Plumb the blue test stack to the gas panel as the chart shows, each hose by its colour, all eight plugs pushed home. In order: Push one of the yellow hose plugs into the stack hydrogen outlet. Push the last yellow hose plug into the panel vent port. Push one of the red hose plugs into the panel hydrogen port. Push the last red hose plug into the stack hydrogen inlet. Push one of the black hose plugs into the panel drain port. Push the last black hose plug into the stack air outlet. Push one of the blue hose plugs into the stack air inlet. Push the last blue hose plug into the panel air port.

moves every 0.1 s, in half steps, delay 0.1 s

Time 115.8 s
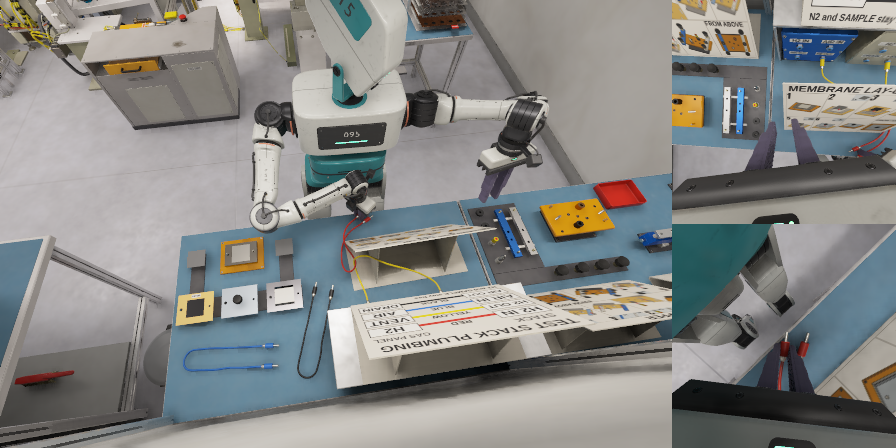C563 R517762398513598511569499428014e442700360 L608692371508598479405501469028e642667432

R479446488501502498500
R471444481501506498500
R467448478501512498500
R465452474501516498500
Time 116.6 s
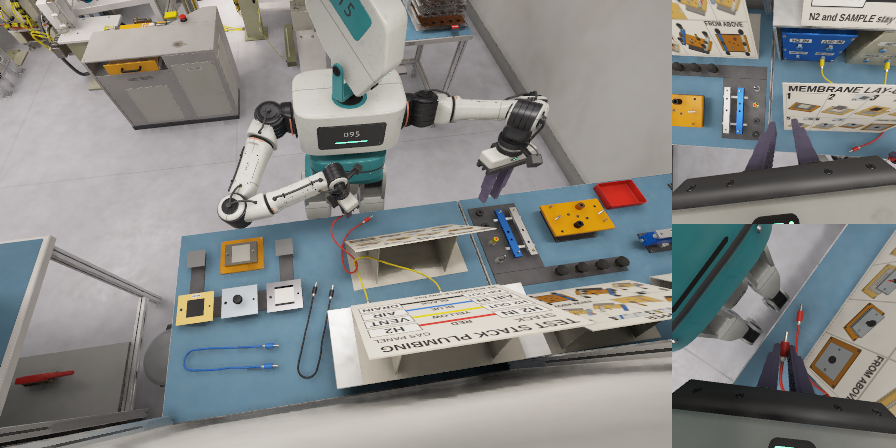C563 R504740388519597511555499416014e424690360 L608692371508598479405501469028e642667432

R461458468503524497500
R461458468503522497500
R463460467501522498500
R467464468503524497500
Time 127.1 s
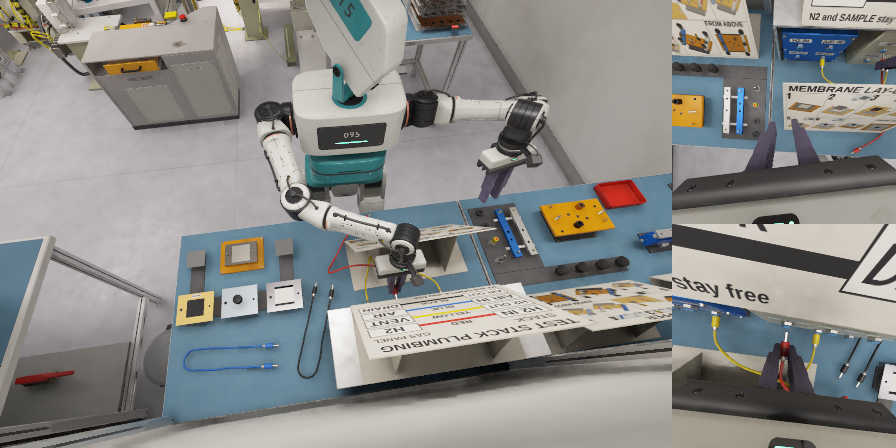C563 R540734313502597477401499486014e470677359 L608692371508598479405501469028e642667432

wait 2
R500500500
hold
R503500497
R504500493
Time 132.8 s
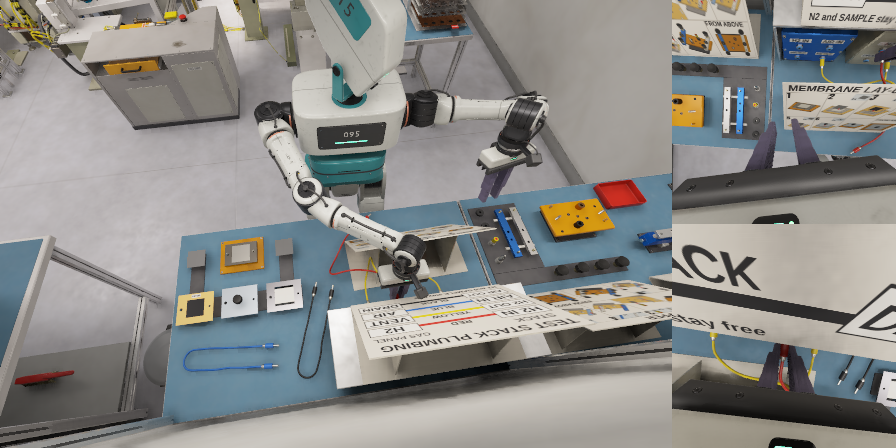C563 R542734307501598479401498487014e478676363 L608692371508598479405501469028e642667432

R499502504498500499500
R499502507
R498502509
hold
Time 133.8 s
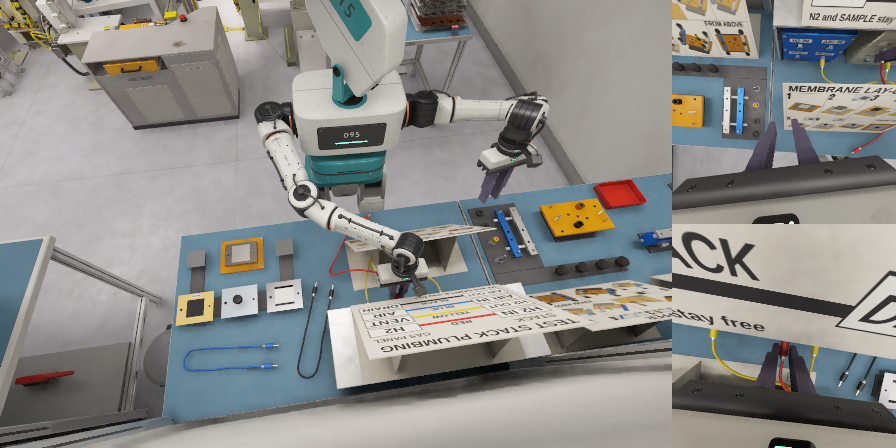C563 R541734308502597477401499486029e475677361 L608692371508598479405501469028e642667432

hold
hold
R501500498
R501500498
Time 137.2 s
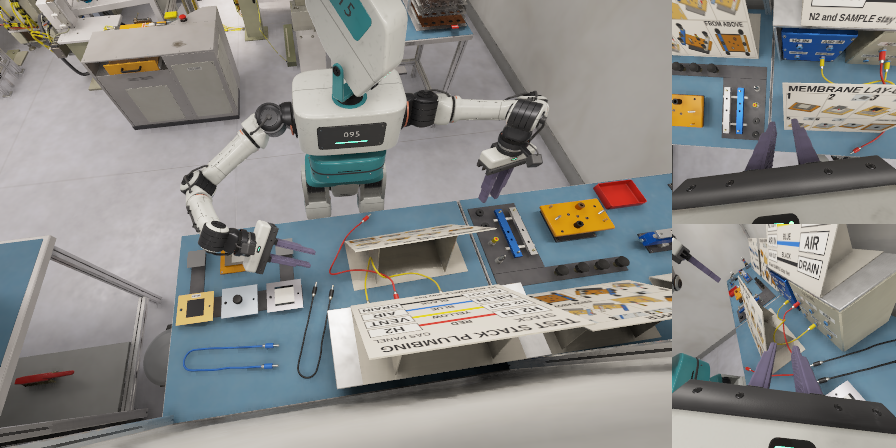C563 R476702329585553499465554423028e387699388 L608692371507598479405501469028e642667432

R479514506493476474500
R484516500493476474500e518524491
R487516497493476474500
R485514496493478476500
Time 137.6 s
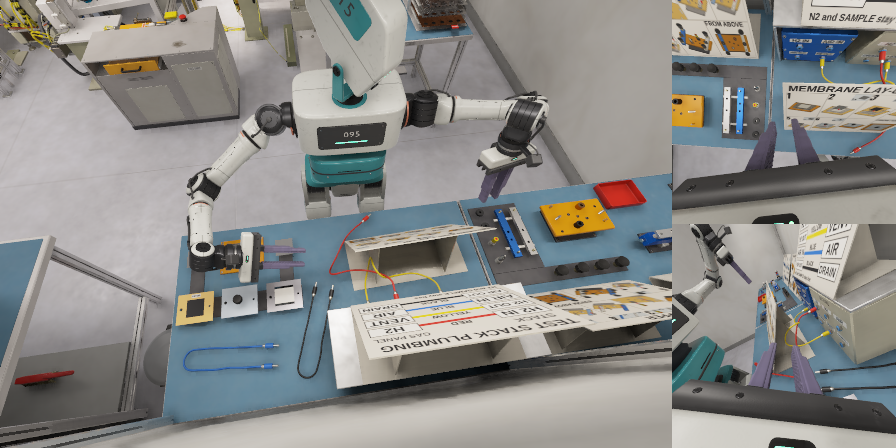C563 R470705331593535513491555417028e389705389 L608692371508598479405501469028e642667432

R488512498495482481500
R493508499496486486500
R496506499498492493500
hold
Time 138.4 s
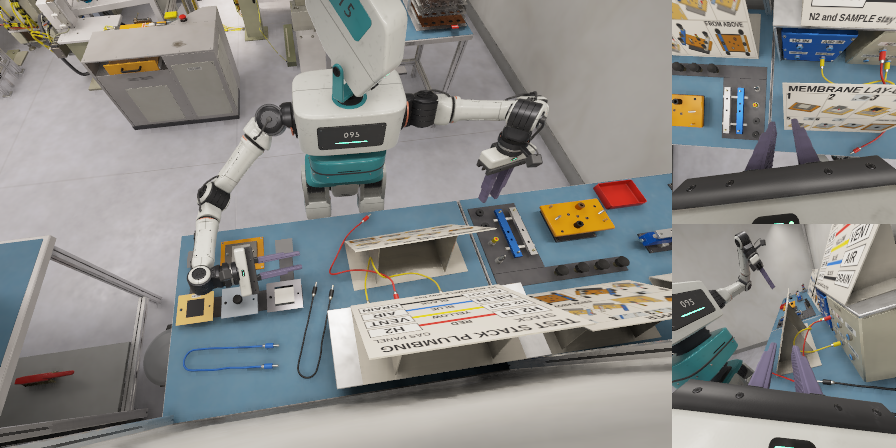C563 R467708330594520526513551415028e396709384 L608692371508598479405501469028e642667432

hold
hold
R502500501
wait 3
L496502502500508500506e499494504
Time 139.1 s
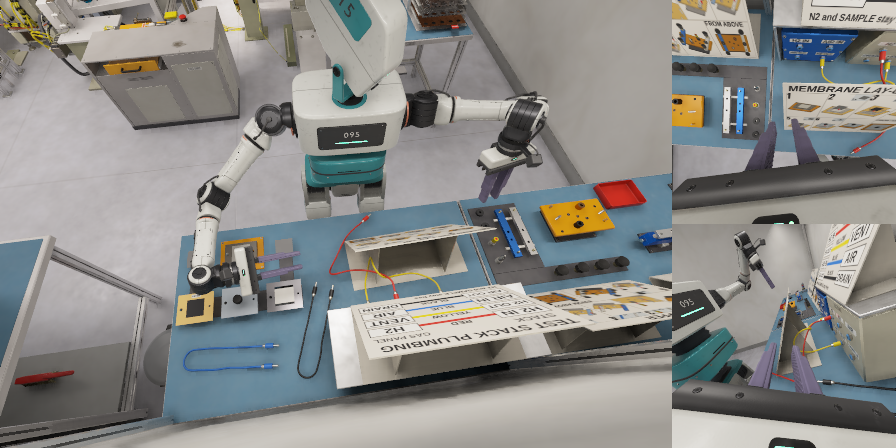C563 R468708330594520526513551415028e395709384 L608692371508598479405501469028e642667432

L489504504501518498500
L483504504503528500500
L479506506503534500500
L478508508504538498500
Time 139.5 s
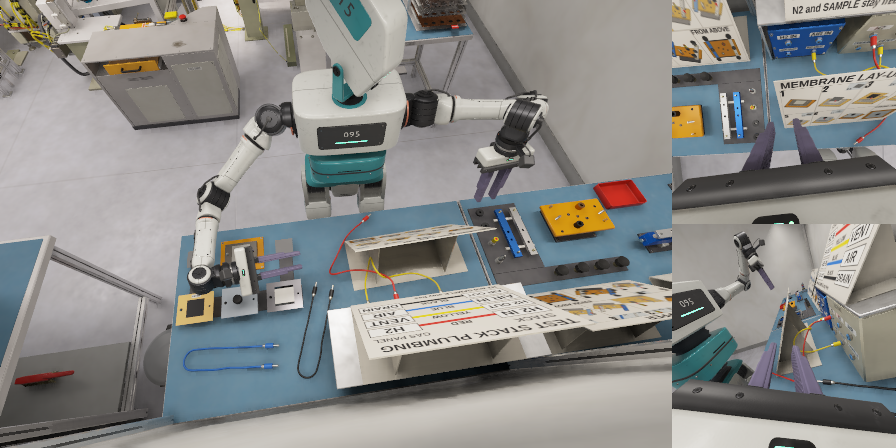C563 R468708330594520526513551415028e395709384 L605693371505598480401502484034e642666432

L480508509504538498500
L478508508503538500500
L478508508503538500500
L480506509504538498500
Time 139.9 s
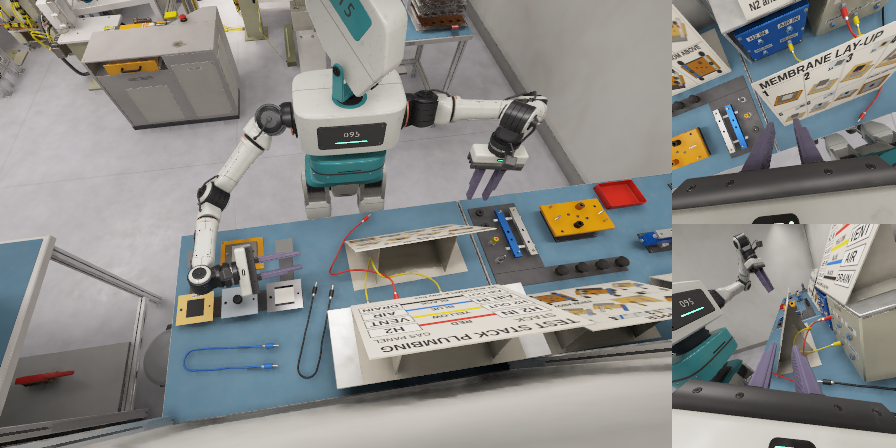C563 R468708330594520526513551415028e396709384 L601695373500598481401503513034e642667432

L478506508504538498500
L478508508503538500500
L478508511503538500500
L478508511504538498500
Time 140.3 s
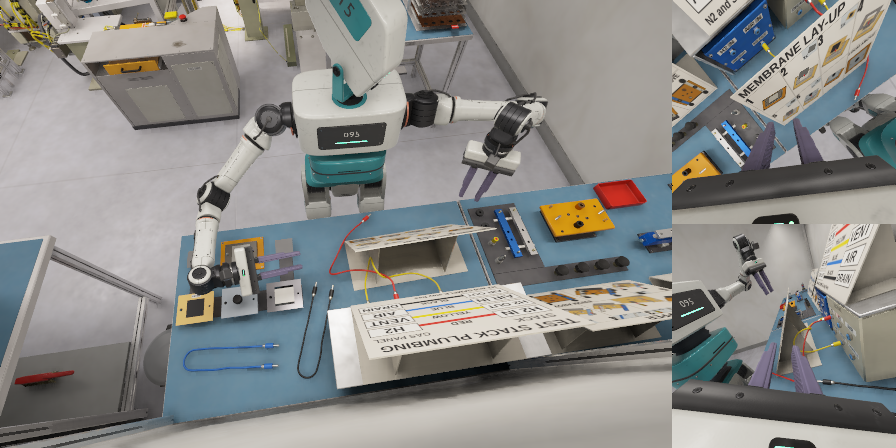C563 R468708330594520526513551415028e396709384 L596696374496599485409503542034e641667431

L478508508504538498500
L479506506503538500500
L480506509503538500500e496494492
L481508510504538498500
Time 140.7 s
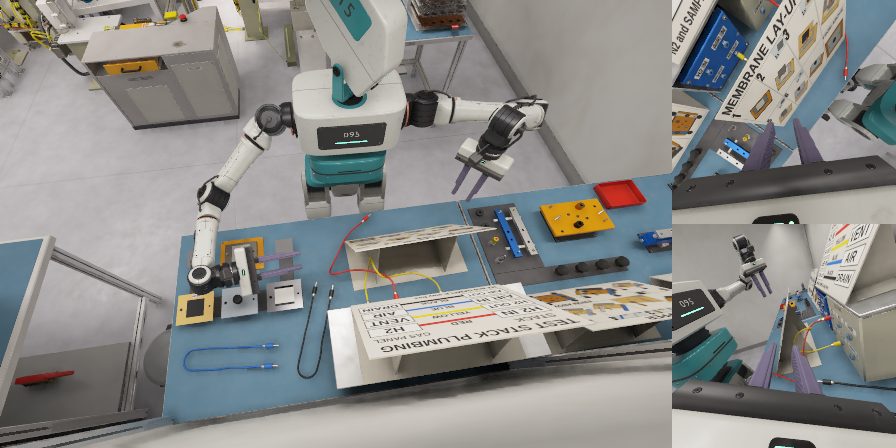C563 R468708330594520526513551415028e396709384 L591698376493599489425502566034e641667429

L478508511504538498500
L478508511503538500500
L477510509503538500500
L475512508503538500500
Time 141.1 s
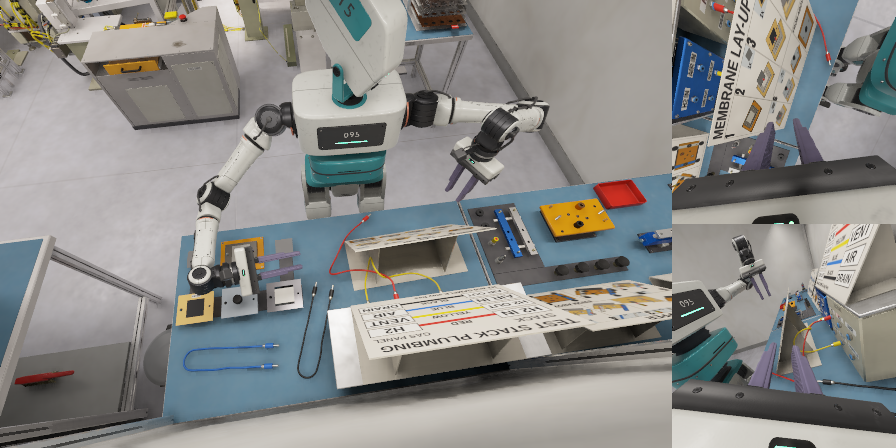C563 R468708330594520526513551415028e396709384 L586700377492599493448501585034e640667426

L472514506502538501500
L471516507500538503500
L470516509500538503500
L470516509500538503500
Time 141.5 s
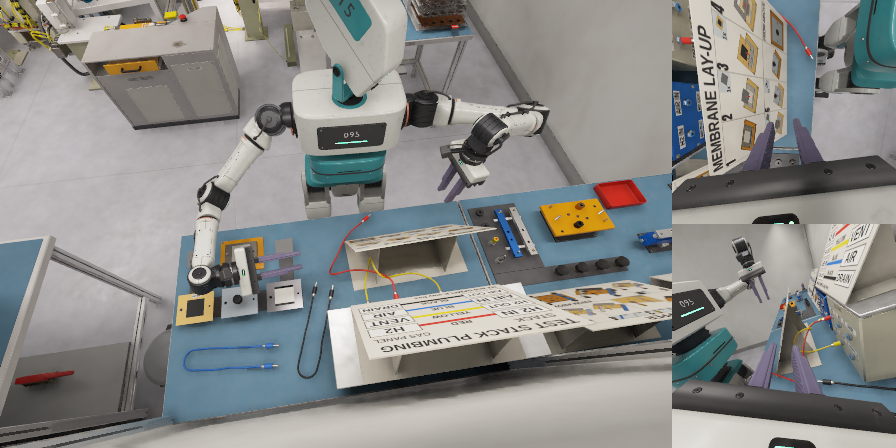C563 R468708330594520526513551415028e395709384 L580703379490599497475500597034e640667423

L468518507500538503500e494498485
L468518507503538503500
L468516507502538504500
L468518507500538503500
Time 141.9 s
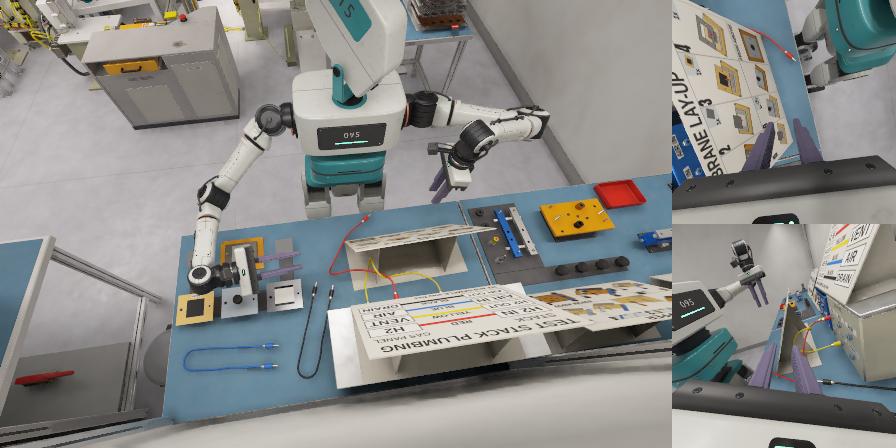C563 R468708330594520526513551415028e396709384 L572707380488599502504498600034e638667418

L470518509500538503500
L468516507500538503500
L469516506500538503500
L469516506500538503500
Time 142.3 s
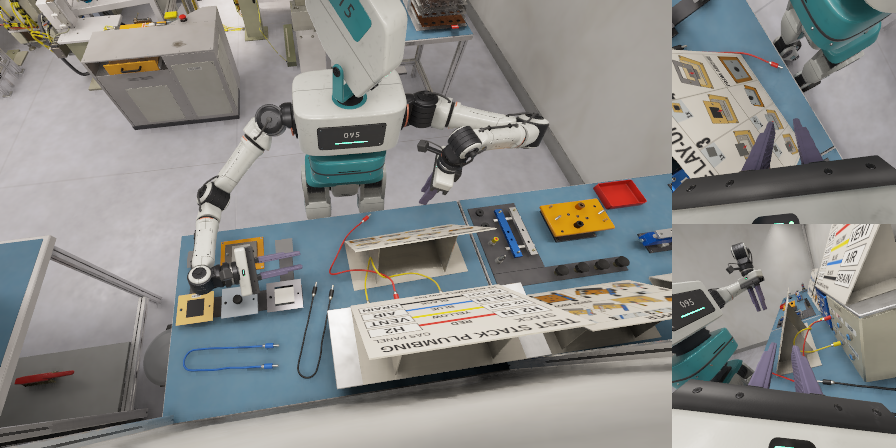C563 R468708330594520526513551415028e395709384 L565711382487599506533499594034e636668413

L470518509500538503500
L470518509500538503500
L470516509500538503500e483502470
L470516509500538503500
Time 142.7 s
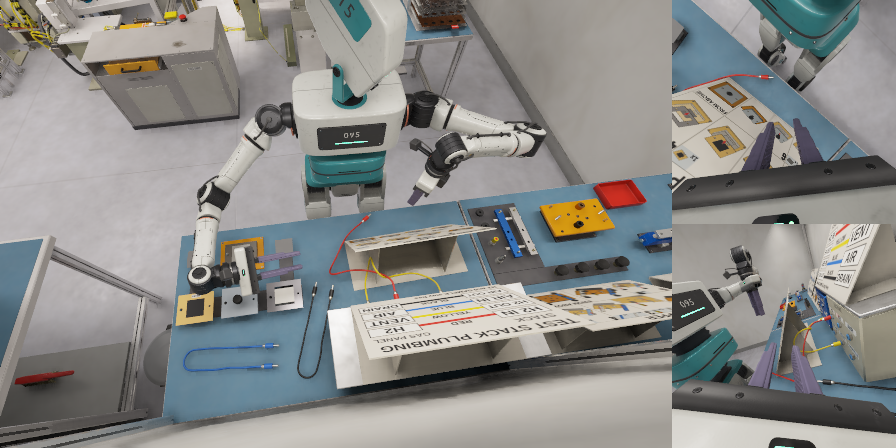C563 R468708330594520526513551415028e395709384 L558714383487599510559499581034e633670406

L469516506500538503500
L469516506500538503500
L469516506502536501500
L471520507502536501500
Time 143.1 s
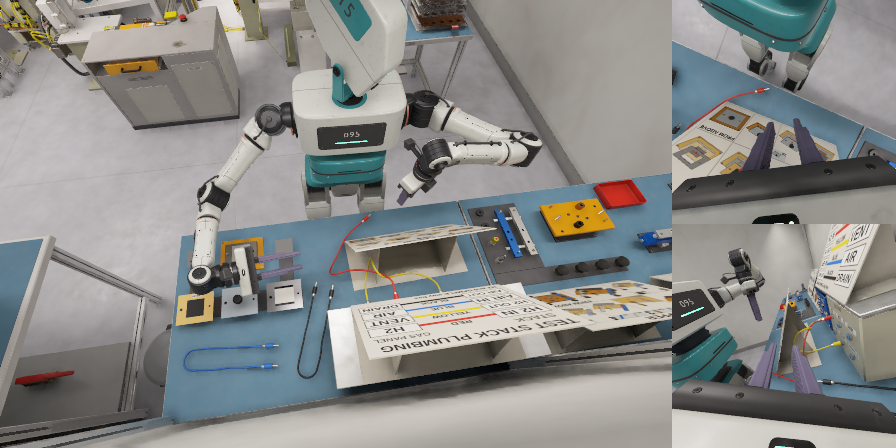C563 R468708330594520526513551415028e396709384 L551718385490598514580500560034e628671398

L471522507502538501500
L472526508502538501500
L474530507502538501500e470512470
L474532507503538500500
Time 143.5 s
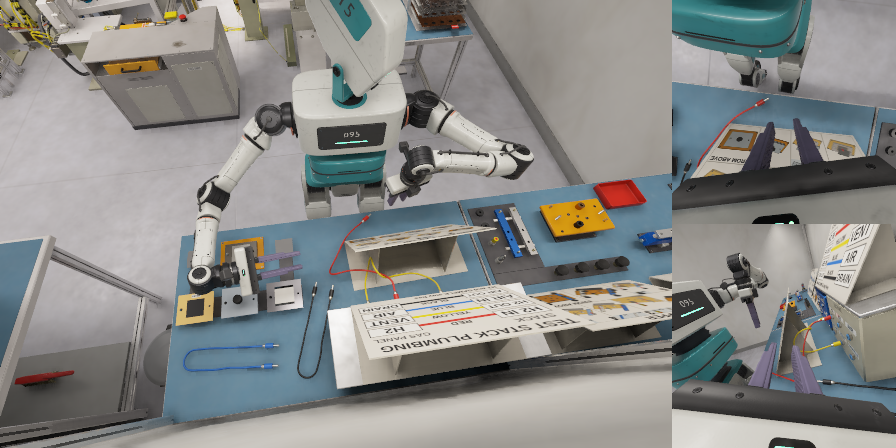C563 R468708330594520526513551415028e396709384 L544723387494598518594499535034e621674390

L475532505503538500500
L475532505502538501500
L474532507502538501500
L474530507503538500500
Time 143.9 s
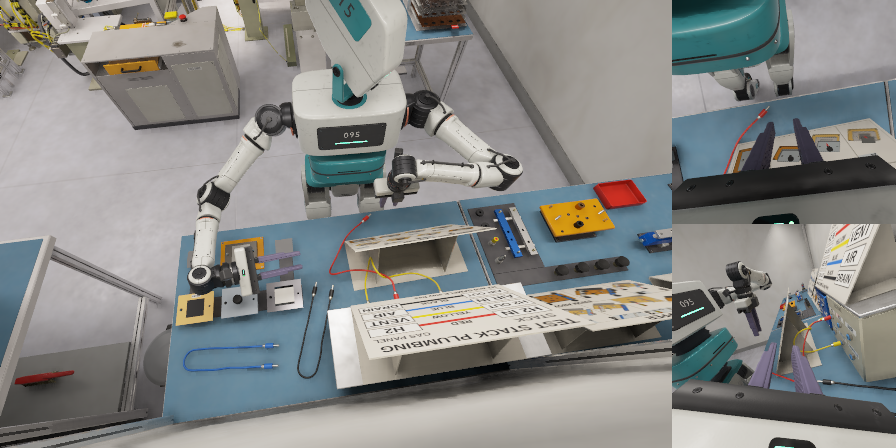C563 R468708330594520526513551415028e396709384 L538731388500598521600499506034e614678383

L472530506503538500500e462502474
L472532506503538500500e463488475
L475532505502538501500
L475532505503538500500
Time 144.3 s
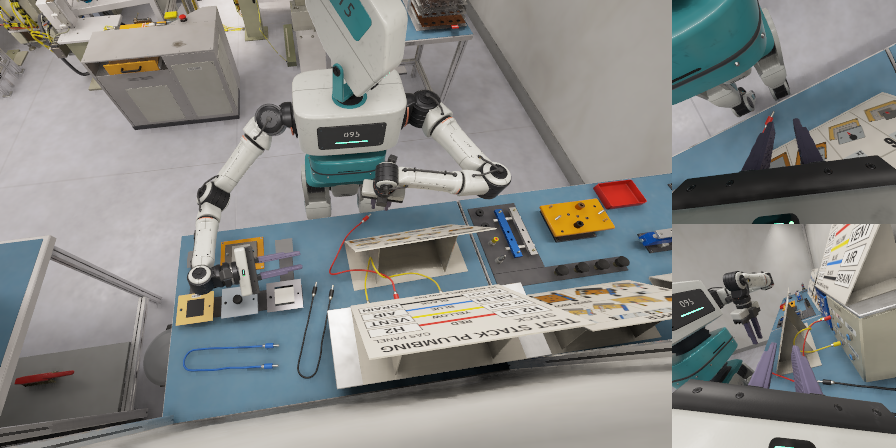C563 R468708330594520526513551415028e395709384 L532738390507597523597499476034e605679377

L473530504503538500500
L472530506503538500500
L475532505502536501500
L475532505502536501500
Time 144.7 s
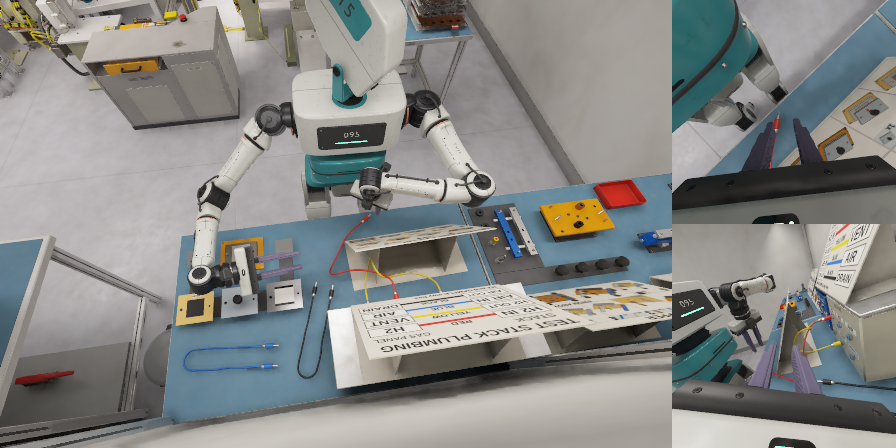C563 R468708330594520526513551415028e396709384 L526745392514597522586499449034e594683372

L475530505502536501500
L479524503503530500500
L484518500502522501500
L493510499500512500500
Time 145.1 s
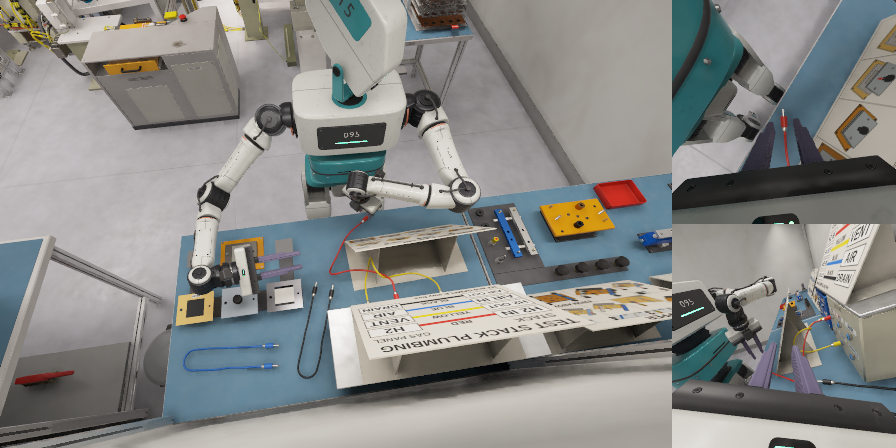C563 R468708330594520526513551415028e396709384 L521751393519596520571500430034e586687369

hold
hold
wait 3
L500500503
hold
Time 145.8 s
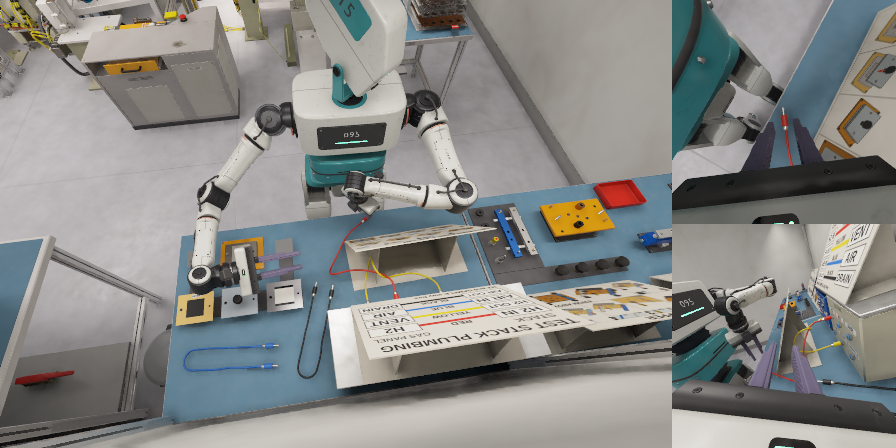C563 R468708330594520526513551415028e395709384 L521751393520596519569500427034e584687369

L500500500
hold
hold
L502508501
L502518501
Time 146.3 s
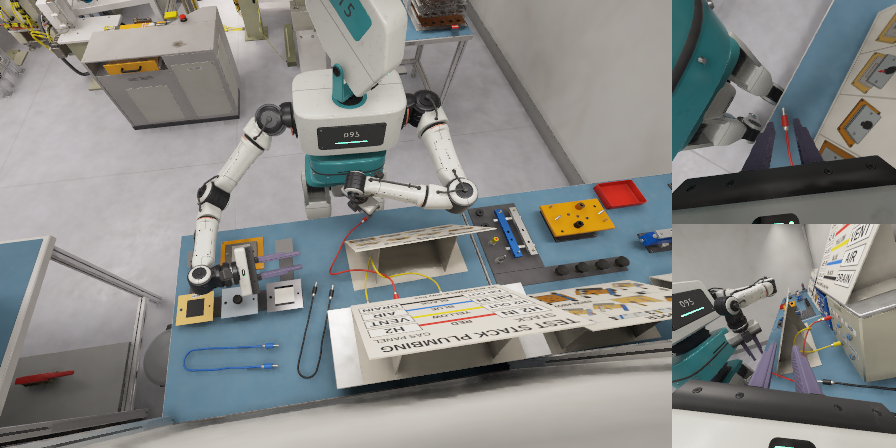C563 R468708330594520526513551415028e395709384 L521751393520596519569500427034e584687369

L502528501
L503536503502498501500
L503540503
L502538501499498502500
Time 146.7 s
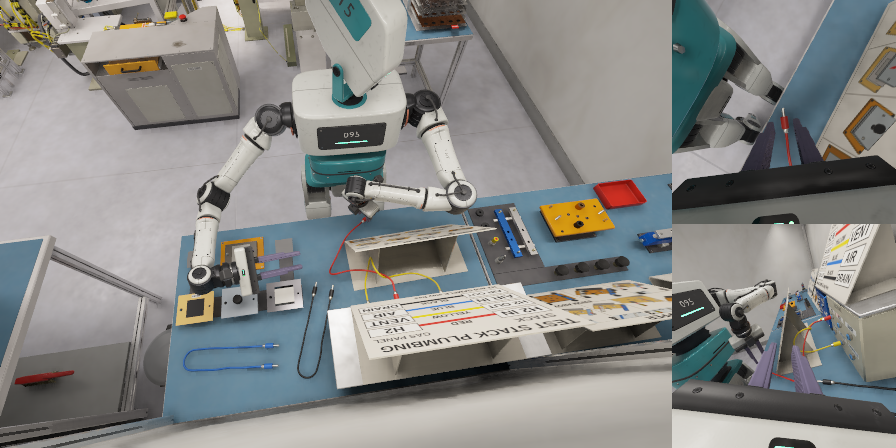C563 R468708330594520526513551415028e395709384 L521758393519596520569501428034e585690370

L502530501e503508503
L500522500
L500512500
hold
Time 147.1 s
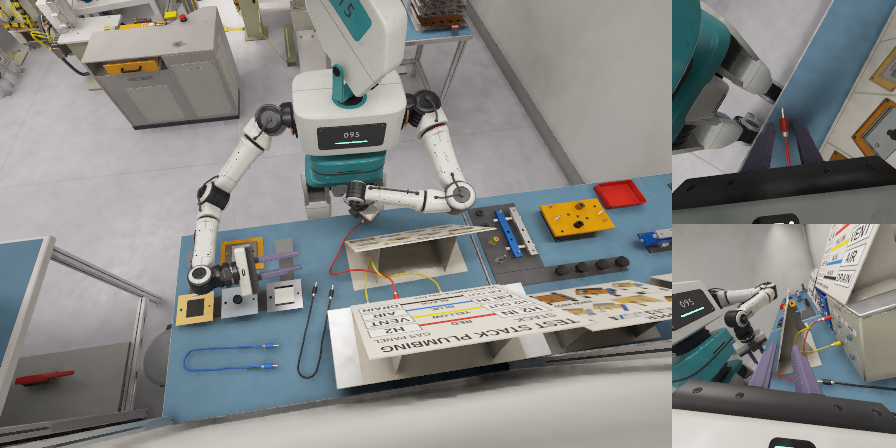C563 R468708330594520526513551415028e395709384 L522764393519596519570501428034e585693371

hold
hold
L500502500
L500504500
L500508500
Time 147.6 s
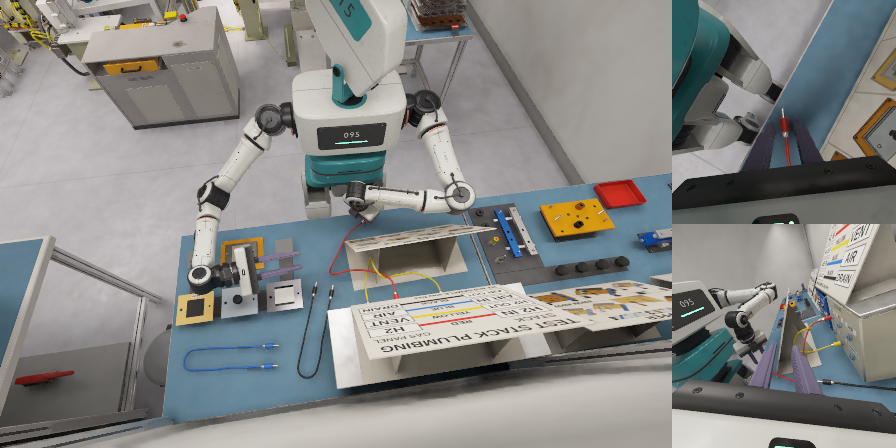C563 R468708330594520526513551415028e395709384 L522765393519596519570501428034e585693371

L500510500
L500510500
L500500500
hold
hold
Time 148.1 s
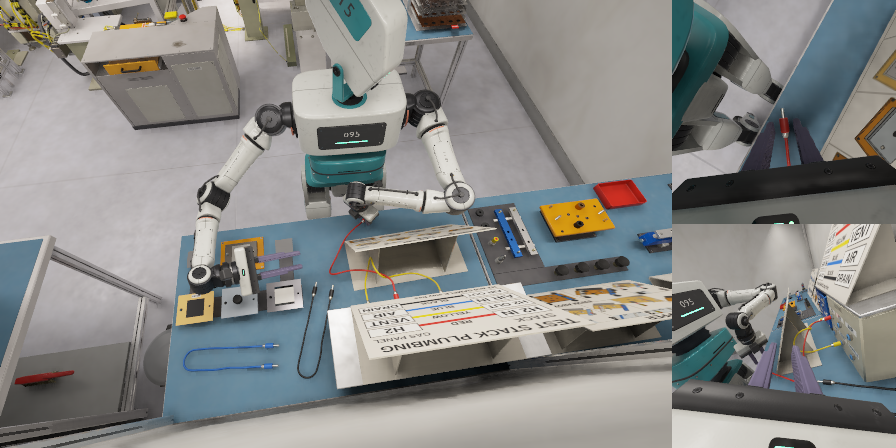C563 R468708330594520526513551415028e395709384 L522766393519596519570501428034e585694371

hold
hold
hold
L500500500500500500466
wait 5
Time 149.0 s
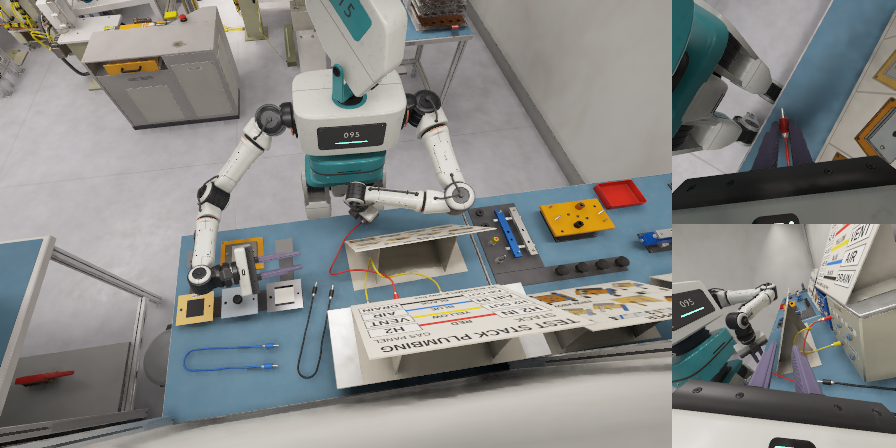C563 R468708330594520526513551415028e395709384 L522766393519596519570501428014e585694371

hold
hold
L496482499500496500500
L488462498500494500500
L478446498501488498500
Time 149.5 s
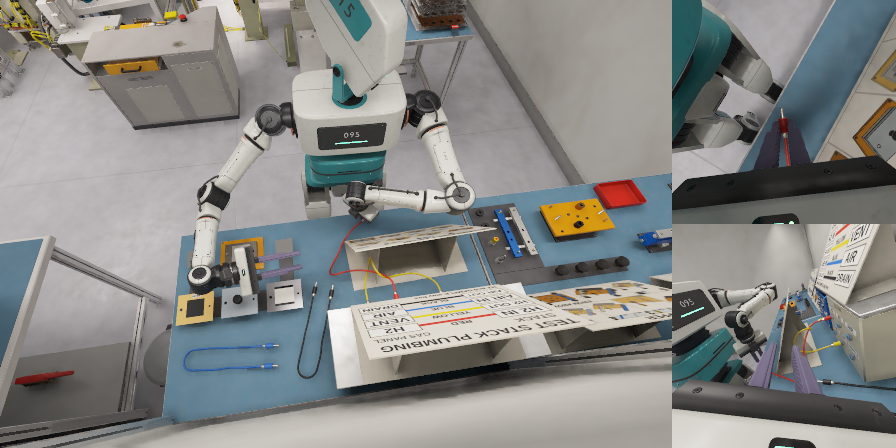C563 R468708330594520526513551415028e395709384 L521763393518596519571501430014e585693371

L471436497501482498500
L468440495503476500500
L467450493504470498500
L464458491504466498500
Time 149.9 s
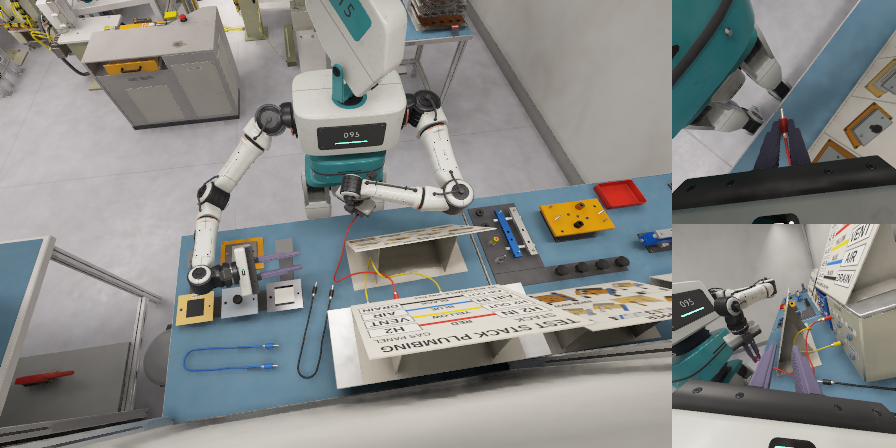C563 R468708330594520526513551415028e395709384 L515750392515596523581501441014e581688369

L462462487503464500500
L463464485503464500500
L465464486504464498500
L463464488504464498500
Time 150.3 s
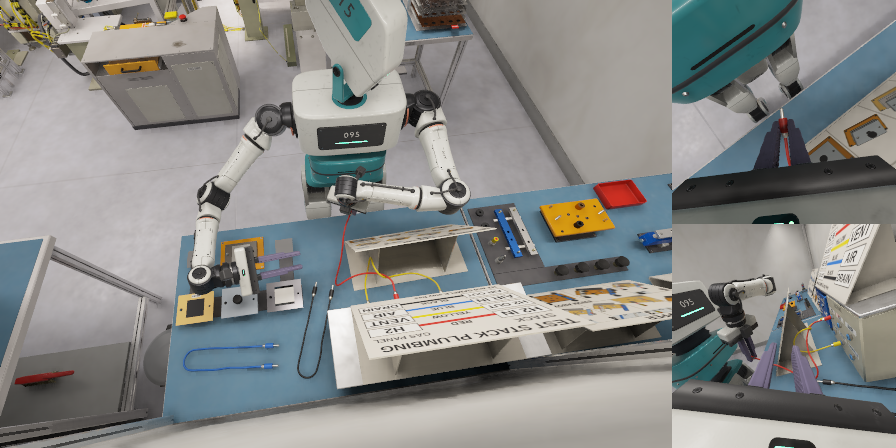C563 R468708330594520526513551415028e395709384 L507742389509595529594502466014e577685367

L462464487503464500500
L463464485503464500500
L463466485503464500500e487478497
L465466486503464500500
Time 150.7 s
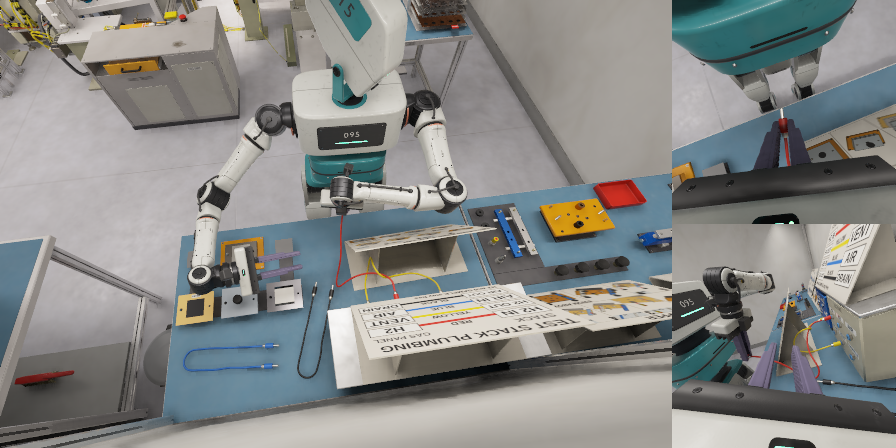C563 R468708330594520526513551415028e395709384 L499734385501594534600501493014e573682367

L466466485503464500500
L474466481504464501500
L479466478503464503500
L485468477505464504500
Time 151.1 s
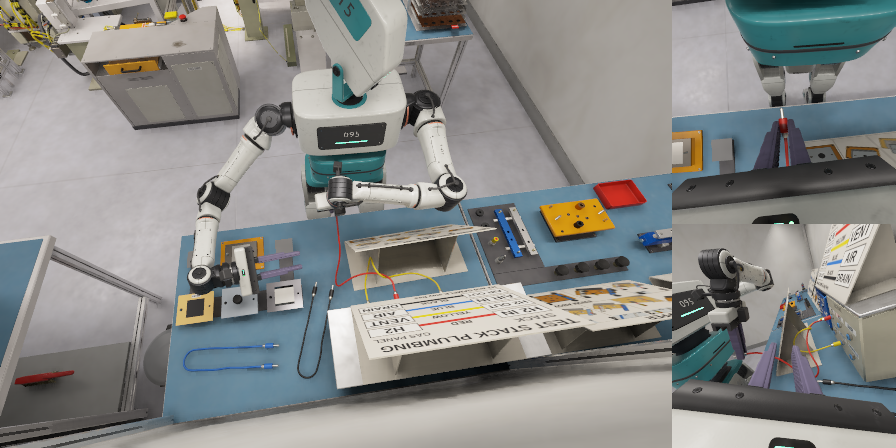C563 R468708330594520526513551415028e396709384 L492726381492593535598501521014e572678366

L489468475505464504500
L492468475505464504500
L491466477503464505500
Re500502500 L491468477503464505500e523482503
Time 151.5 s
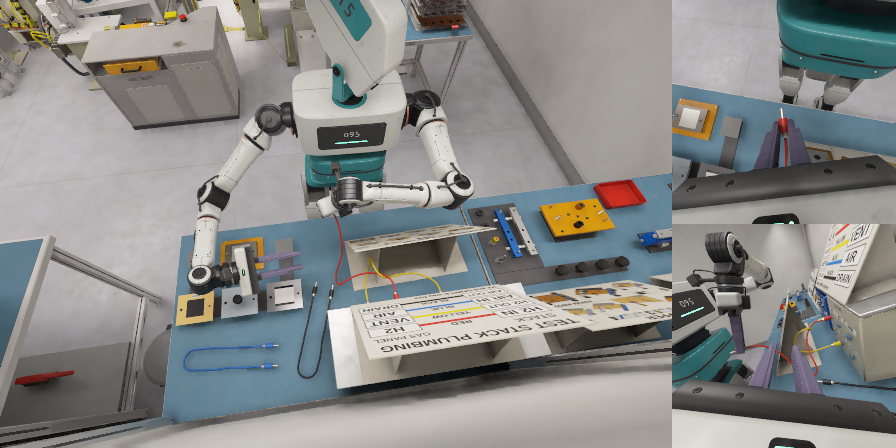C563 R468708330594520526513551415028e396709384 L490719375479592534588503547014e575676366

L490468474505464504500
L490466474505464504500
L489466475505464504500
L490468474505464504500
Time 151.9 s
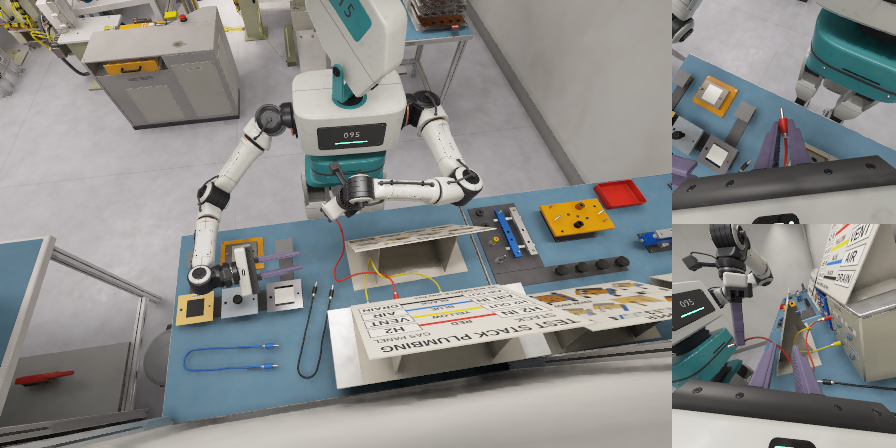C563 R468708330594520526513551415028e396709384 L488712370467590530572503569014e580672367

L490466471505464504500
L490466471505464504500
L490466474503464503500
L492468472502464504500
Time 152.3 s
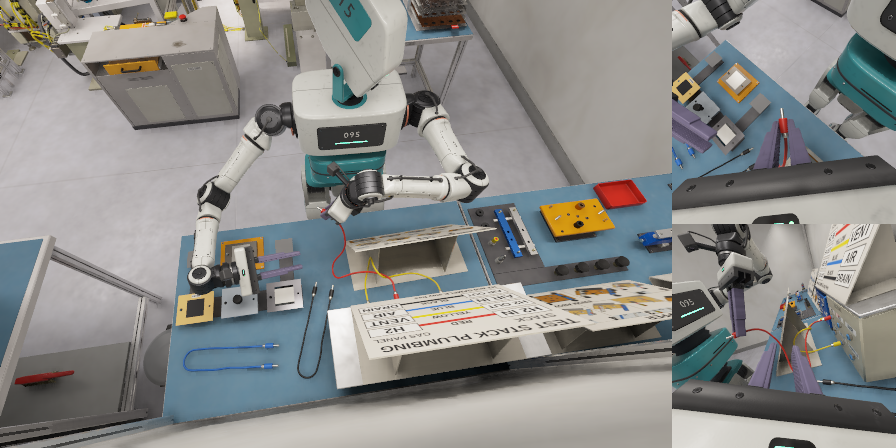C563 R468708330594520526513551415028e396709384 L486704363458588523550502586014e583669368

L493468471503464505500e518476507
L497470469503464505500
L500472466501464506500
L502478463499464507500
